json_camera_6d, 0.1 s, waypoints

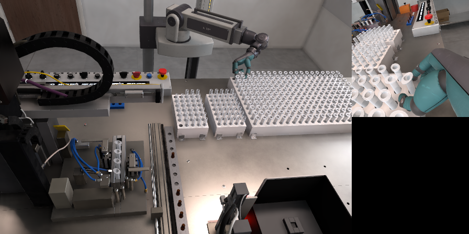R 329 -205 1316, -5 99 -12, -100 -5 0, 13, tips 15 25 122, 15 71 123, 7 36 86, -9 31 78, -18 32 70. Camera 822, 8 -71 -70
{"arm": {"position": [0.329, -0.205, 1.316], "rotation": [0.006, -0.125, -0.992, -0.999, -0.050, 0.000], "gripper": 0.013, "thumb": [0.015, 0.025, 0.122], "index": [0.015, 0.071, 0.123], "middle": [0.007, 0.036, 0.086], "ring": [-0.009, 0.031, 0.078], "little": [-0.018, 0.032, 0.070]}}

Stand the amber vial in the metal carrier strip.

{"arm": {"position": [0.331, -0.226, 1.322], "rotation": [0.000, -0.134, -0.991, -0.999, -0.049, 0.006], "gripper": 0.012, "thumb": [0.015, 0.026, 0.122], "index": [0.015, 0.069, 0.123], "middle": [0.007, 0.036, 0.087], "ring": [-0.009, 0.031, 0.078], "little": [-0.018, 0.032, 0.070]}}
